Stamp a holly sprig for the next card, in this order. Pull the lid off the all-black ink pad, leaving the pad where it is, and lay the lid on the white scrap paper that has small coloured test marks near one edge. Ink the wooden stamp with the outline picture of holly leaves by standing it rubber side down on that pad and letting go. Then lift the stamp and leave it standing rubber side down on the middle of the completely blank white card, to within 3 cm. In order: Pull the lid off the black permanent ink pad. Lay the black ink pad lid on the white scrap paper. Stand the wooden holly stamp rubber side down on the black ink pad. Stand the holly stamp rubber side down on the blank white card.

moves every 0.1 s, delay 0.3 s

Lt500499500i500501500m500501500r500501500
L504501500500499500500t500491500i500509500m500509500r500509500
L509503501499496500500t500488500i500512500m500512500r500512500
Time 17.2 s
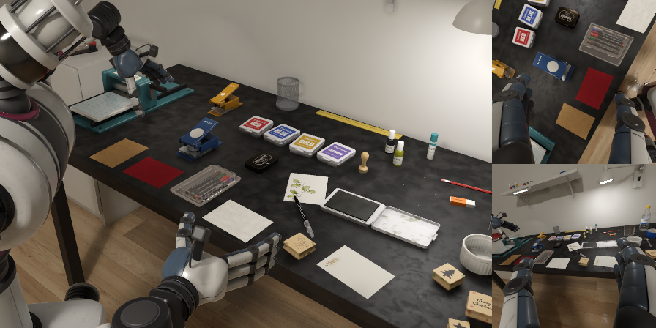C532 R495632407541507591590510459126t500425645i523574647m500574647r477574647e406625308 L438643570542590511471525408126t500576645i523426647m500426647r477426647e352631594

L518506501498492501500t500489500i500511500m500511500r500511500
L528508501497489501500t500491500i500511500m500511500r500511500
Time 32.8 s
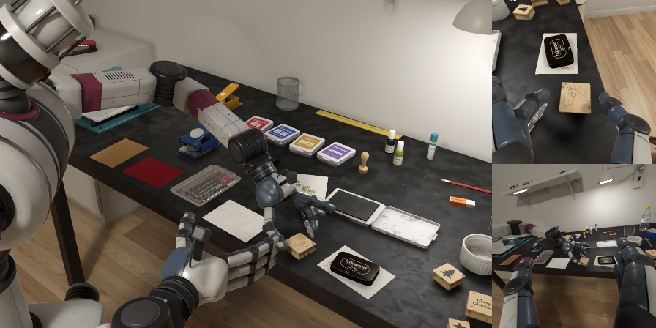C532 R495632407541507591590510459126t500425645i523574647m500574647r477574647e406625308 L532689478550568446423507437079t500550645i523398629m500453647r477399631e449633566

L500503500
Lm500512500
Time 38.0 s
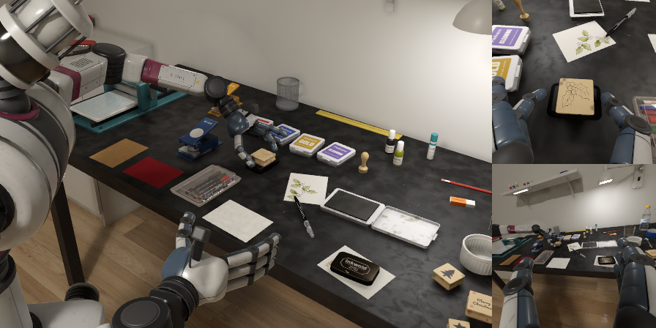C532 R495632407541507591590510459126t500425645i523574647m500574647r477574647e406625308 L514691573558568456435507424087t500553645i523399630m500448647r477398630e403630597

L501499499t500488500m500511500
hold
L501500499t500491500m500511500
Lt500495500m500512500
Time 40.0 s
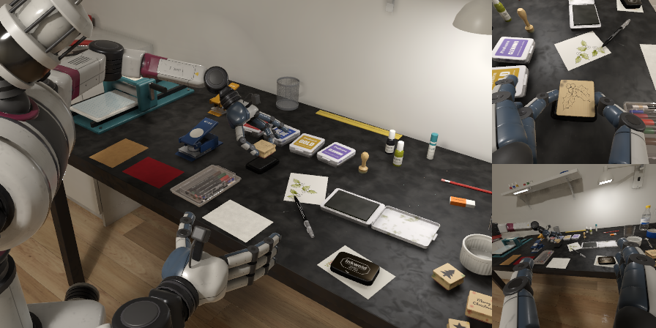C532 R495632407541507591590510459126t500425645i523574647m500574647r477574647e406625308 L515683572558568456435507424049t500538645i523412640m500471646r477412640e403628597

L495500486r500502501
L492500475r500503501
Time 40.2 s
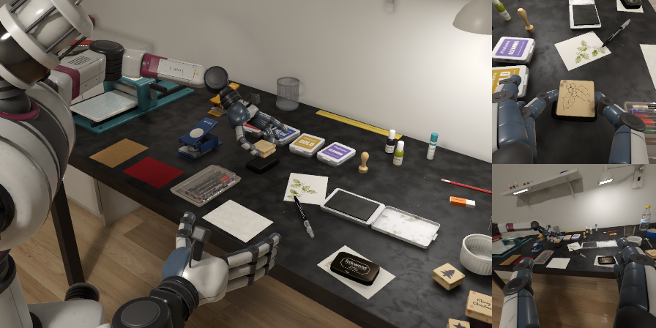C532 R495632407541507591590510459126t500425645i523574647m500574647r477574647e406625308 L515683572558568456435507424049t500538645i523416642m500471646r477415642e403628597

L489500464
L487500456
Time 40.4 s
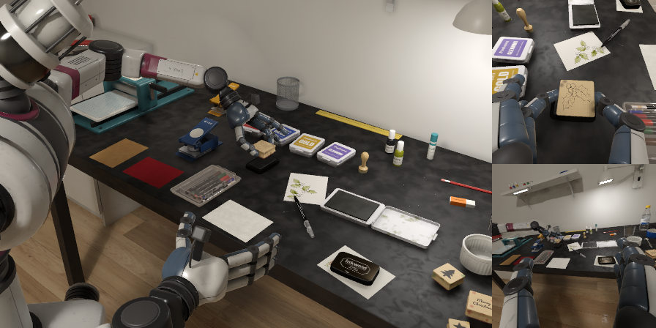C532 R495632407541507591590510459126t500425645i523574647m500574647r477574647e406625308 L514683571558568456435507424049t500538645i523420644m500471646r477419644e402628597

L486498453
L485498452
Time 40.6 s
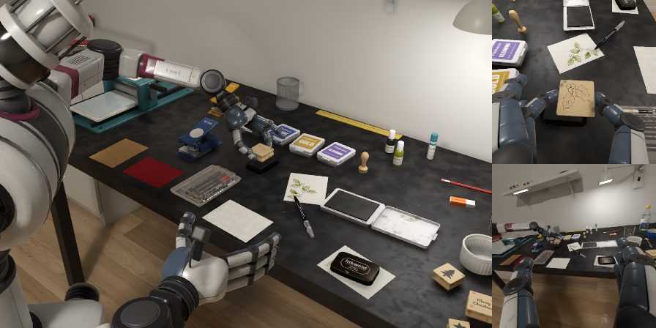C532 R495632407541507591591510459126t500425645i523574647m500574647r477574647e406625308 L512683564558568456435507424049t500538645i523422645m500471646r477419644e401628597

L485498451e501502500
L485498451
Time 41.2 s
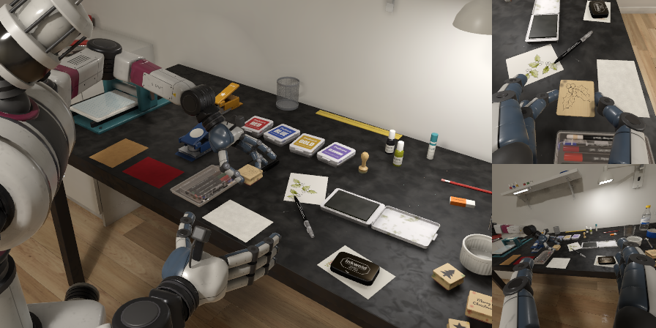C532 R495632407541507591591510459126t500425645i523574647m500574647r477574647e406625308 L504682533559568456435507424049t500538645i523422645m500471646r477421645e401627597

L490512463
L492519472
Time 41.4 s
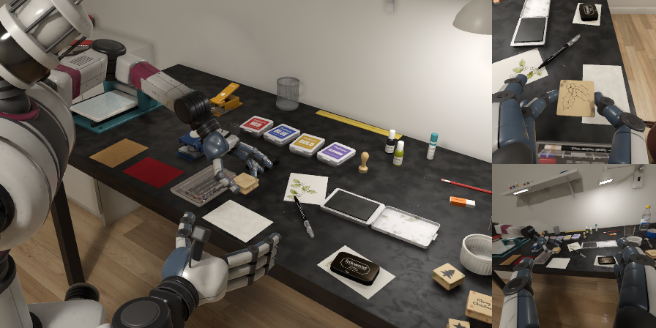C532 R495632407541507591591510459126t500425645i523574647m500574647r477574647e406625308 L501682523558568456435507424049t500538645i523422645m500471646r477421645e404628597

L495521483
L497519491e505513496
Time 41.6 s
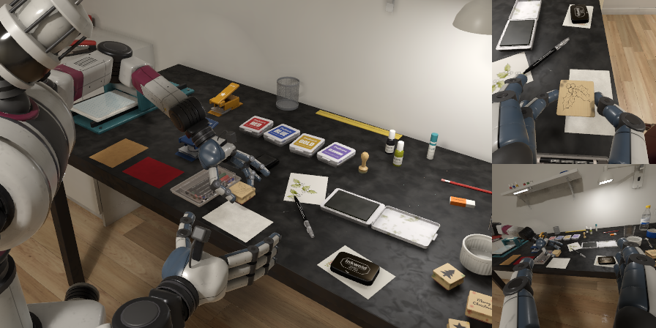C532 R495632407541507591590510459126t500425645i523574647m500574647r477574647e406625308 L499683513558568456435507424049t500538645i523422645m500471646r477421645e408629595

L498514497
L499509500t500494499m500509498r500501500
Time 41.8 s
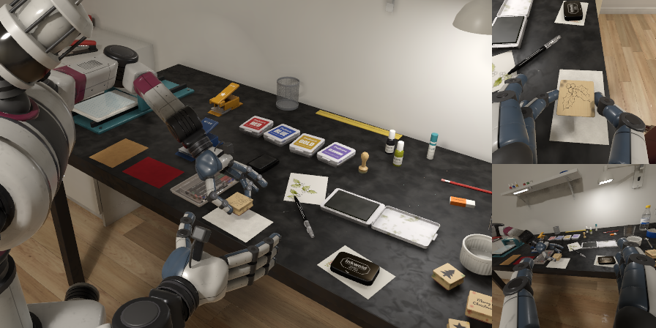C532 R495632407541507591590510459126t500425645i523574647m500574647r477574647e406625308 L497688508558568456435507424049t500538645i523422645m500471646r477421645e412631594

L499505501t500499500m500502500r500501500
L500503501t500501500m500499500r500499500
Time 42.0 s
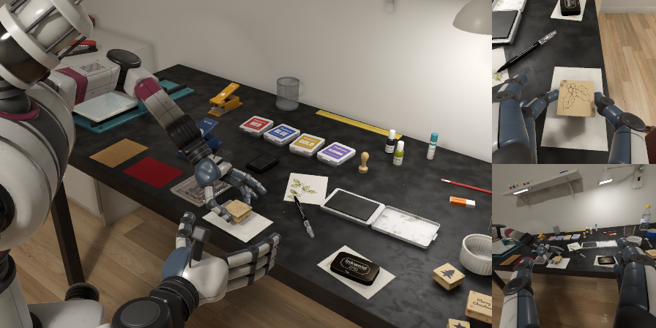C532 R495632407541507591590510459126t500425645i523574647m500574647r477574647e406625308 L497692507558568456435507424049t500538645i523422645m500471646r477421645e414634593

Lt500503500m500498500r500499500
Lt500504500m500497500
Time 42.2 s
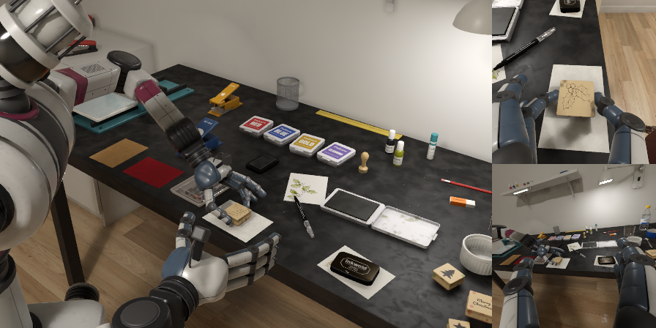C532 R495632407541507591590510459126t500425645i523574647m500574647r477574647e406625308 L496693507558568456435507424049t500538645i523422645m500471646r477422645e414635593

Lt500506500i500497499m500493500r500497499
Lt500512500i500488494m500484500r500488493
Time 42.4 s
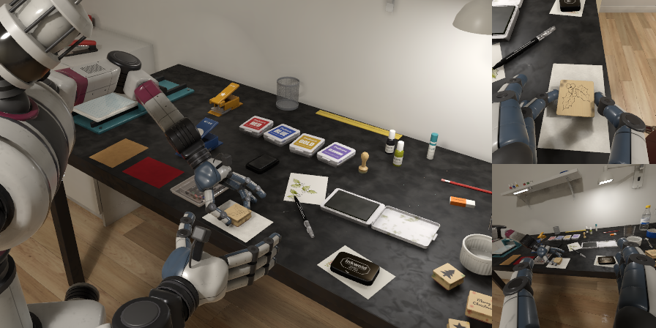C532 R495632407541507591590510459126t500425645i523574647m500574647r477574647e406625308 L496694507558568456435507424052t500539645i523422645m500470647r477421645e413635593

Lt500509500i500482490r500487492
Lt500505500i500484490r500485491
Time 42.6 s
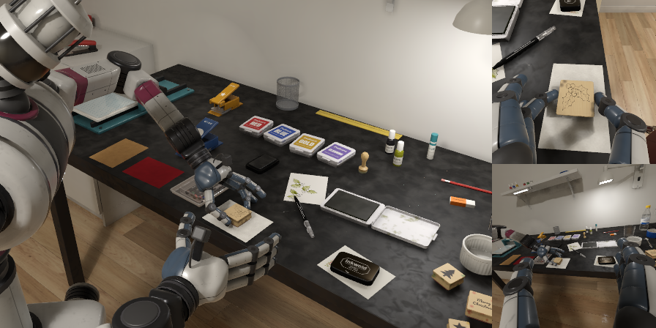C532 R495632407541507591590510459126t500425645i523574647m500574647r477574647e406625308 L497694507558568456435507424055t500541645i523422645m500468647r477421645e413635593

Li500486490r500487491
L500498500t500503500i500491493m500495500r500490492
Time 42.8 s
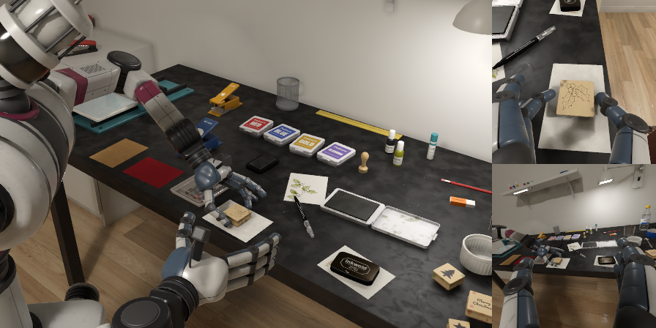C532 R495632407541507591590510459126t500425645i523574647m500574647r477574647e406625308 L496694507558568456435507424069t500546645i523416642m500460647r477415642e413635593

L500493500t500507500m500492500
L500486500m500493500r500496496
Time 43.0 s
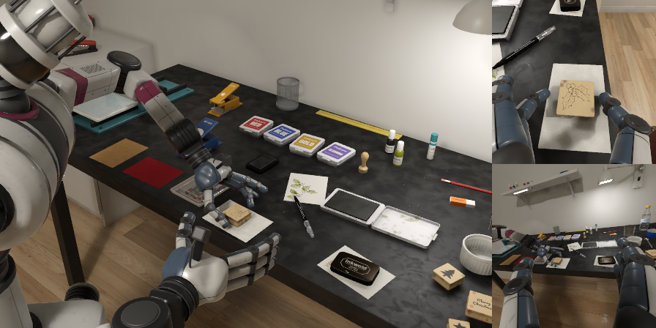C532 R495632407541507591591510459126t500425645i523574647m500574647r477574647e406625308 L497694507558568456435507424078t500549645i523406636m500454647r477406636e413635593

L500478501t500505500i500498499r500496496
L499471503r500496496
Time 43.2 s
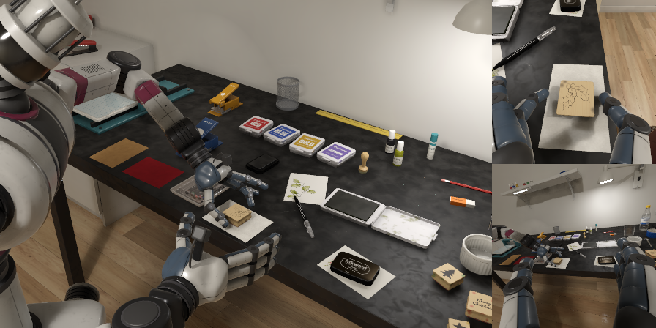C532 R495632407541507591591510459126t500425645i523574647m500574647r477574647e406625308 L497693507558568456435507424081t500550645i523400631m500452647r477402633e413635593

L498469503
L496470502
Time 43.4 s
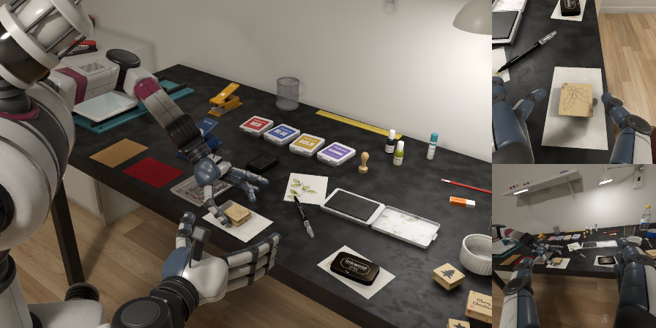C532 R495632407541507591591510459126t500425645i523574647m500574647r477574647e406625308 L496690507558568456435507424090t500554645i523398630m500447647r477402634e413634593

L496476502
L497483502i500498498
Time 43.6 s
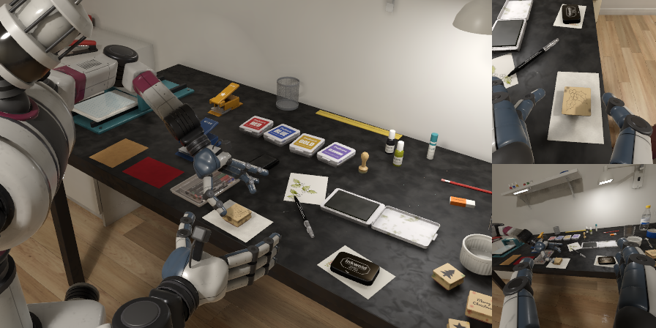C532 R495632407541507591591510459126t500425645i523574647m500574647r477574647e406625308 L496683508558568456435507424091t500555645i523398630m500446647r477402634e412631594

L499491500r500496497
hold
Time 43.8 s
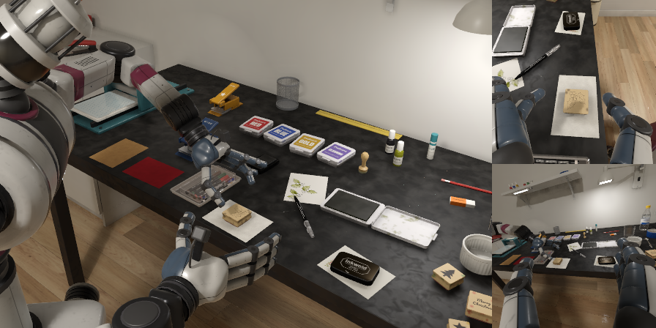C532 R495632407541507591591510459126t500425645i523574647m500574647r477574647e406625308 L495677508558568456435507424092t500556645i523399631m500446647r477403634e411628594

L500500500
Lr500496496
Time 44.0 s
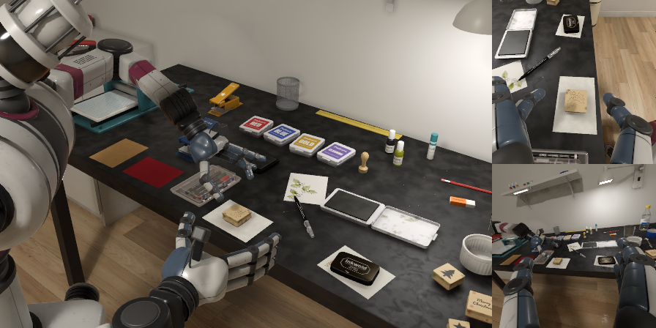C532 R495632407541507591591510459126t500425645i523574647m500574647r477574647e406625308 L495674509558568456435507424092t500556645i523399631m500446647r477403634e410626595

hold
Lr500496497
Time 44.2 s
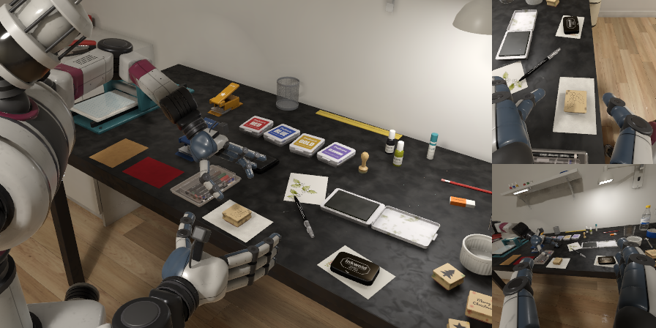C532 R495632407541507591590510459126t500425645i523574647m500574647r477574647e406625308 L495673509558568456435507424092t500556645i523399631m500446647r477401632e410626595

hold
hold
Lr500499499
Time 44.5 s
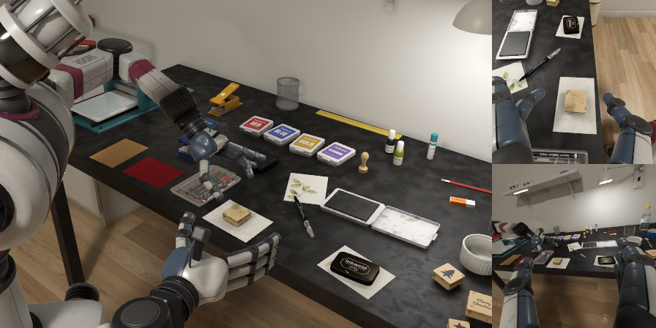C532 R495632407541507591591510459126t500425645i523574647m500574647r477574647e406625308 L495673509558568456435507424092t500556645i523399631m500446647r477401632e410626595

hold
hold
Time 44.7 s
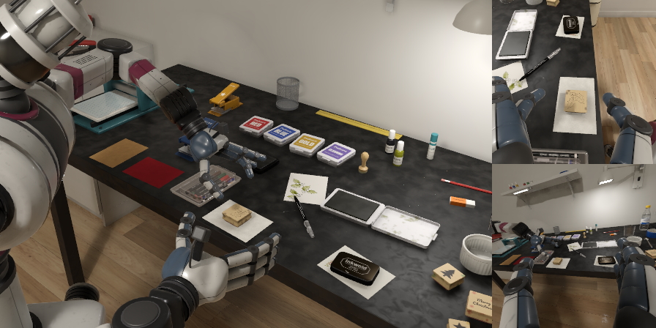C532 R495632407541507591591510459126t500425645i523574647m500574647r477574647e406625308 L495673509558568456435507424092t500556645i523399631m500446647r477399630e410626595

hold
hold
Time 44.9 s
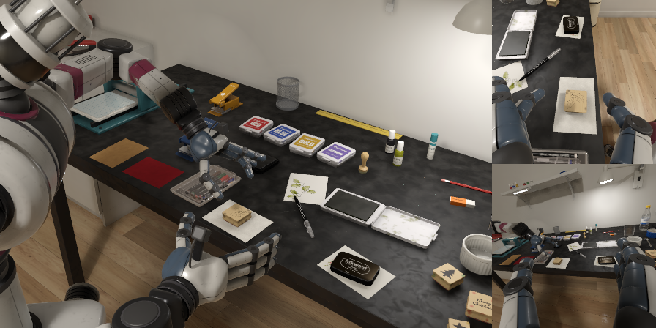C532 R495632407541507591591510459126t500425645i523574647m500574647r477574647e406625308 L495673509558568456435507424092t500556645i523399631m500446647r477397629e410626595

hold
hold
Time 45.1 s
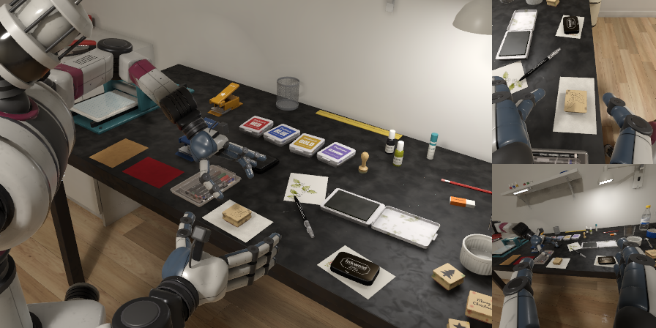C532 R495632407541507591590510459126t500425645i523574647m500574647r477574647e406625308 L495673509558568456435507424092t500556645i523399631m500446647r477398629e410626595

hold
hold
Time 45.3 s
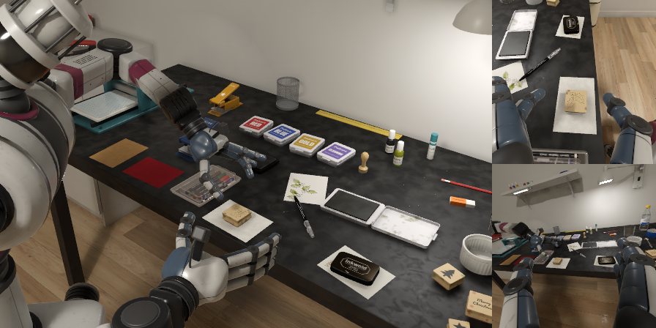C532 R495632407541507591590510459126t500425645i523574647m500574647r477574647e406625308 L495673509558568456435507424092t500556645i523399631m500446647r477398629e410626595

hold
hold
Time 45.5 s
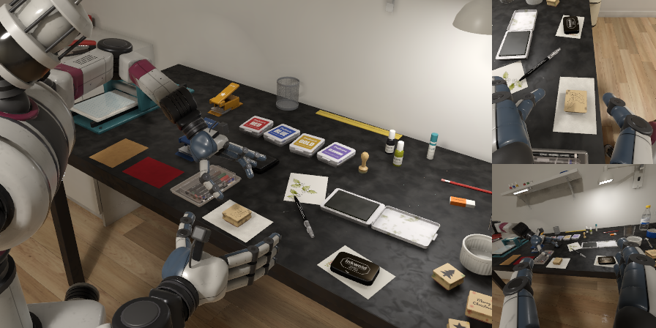C532 R495632407541507591591510459126t500425645i523574647m500574647r477574647e406625308 L495673509558568456435507424092t500556645i523399631m500446647r477398629e410626595

done
